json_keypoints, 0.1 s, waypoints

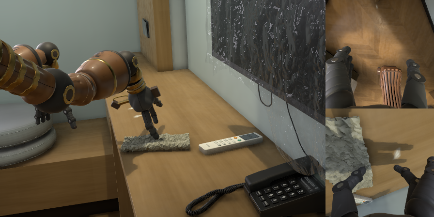R 781 -113 32, 36 -12 -93, 80 55 24, 67, tips 0 -43 145, 23 102 129, 0 41 146, -23 103 129. L 699 237 27, 0 0 -100, 0 -100 0, 126, tips 0 76 145, 23 -74 147, 0 -74 147, -23 -74 147. Camera -264 -888 516, 78 55 -31, 56 -83 -7
{"right": {"points": [737.9, -98.9, 143.5, 745.8, -136.9, 21.9, 815.4, -89.1, 42.6], "thumb": [0.0, -43.1, 144.9], "index": [23.0, 102.2, 129.3], "middle": [0.0, 41.4, 146.4], "ring": [-23.0, 102.9, 128.9]}, "left": {"points": [698.8, 236.8, 147.1, 698.8, 163.7, 27.1, 698.7, 309.8, 27.1], "thumb": [0.0, 75.8, 144.9], "index": [23.0, -74.1, 146.5], "middle": [0.0, -74.1, 146.5], "ring": [-23.0, -74.1, 146.5]}}

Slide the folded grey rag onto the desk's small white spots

{"right": {"points": [748.7, -72.8, 135.6, 795.5, -94.9, 19.2, 846.8, -40.6, 61.0], "thumb": [0.0, -42.2, 144.9], "index": [23.0, 102.5, 129.1], "middle": [0.0, 41.8, 146.7], "ring": [-23.0, 103.0, 129.1]}, "left": {"points": [696.6, 240.1, 147.0, 696.6, 167.1, 27.0, 696.6, 313.2, 27.1]}}
